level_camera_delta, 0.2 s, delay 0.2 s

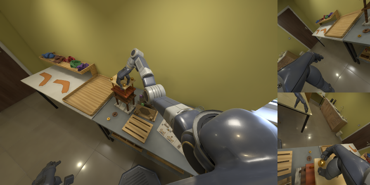R -112 472 545, 0 100 0, -94 0 -34, 31, tips 15 24 124, 24 70 126, 6 70 126, -10 40 66, -21 39 60. L -380 606 27, -9 99 10, 67 13 -73, 96, tips 15 12 123, 21 -106 124, 4 -106 125, -13 -107 122, -28 -104 102. Base. Head -26 46. Camera 861, 0 72 70, 100 0 0

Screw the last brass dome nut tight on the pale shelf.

R500501500500500500493t500505500i500494500m500494500r500500499l500500500 L500500500t500500500 B500500500
